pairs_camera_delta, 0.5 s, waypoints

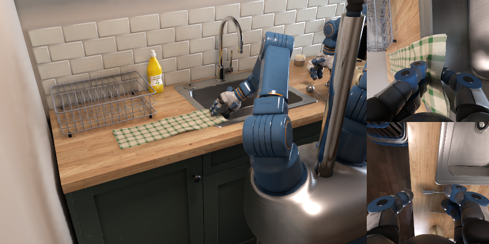R 609 -190 1448, 1 83 55, -39 -50 77, 50, tips 0 -37 116, 15 36 117, -15 36 117. L 144 -47 1466, -75 54 38, 65 50 58, 15, tips 0 29 116, 15 -9 120, -15 -9 120. Camera 1604, -5 -88 -48

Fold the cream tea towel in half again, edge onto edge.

R: grip=-1 thumb thumb_x=+0 thumb_y=+0 thumb_z=+0 index index_x=+0 index_y=+0 index_z=+0 middle middle_x=+0 middle_y=+0 middle_z=+0 | L: grip=-8 thumb thumb_x=+0 thumb_y=-9 thumb_z=+0 index index_x=+0 index_y=+0 index_z=+0 middle middle_x=+0 middle_y=+0 middle_z=+0
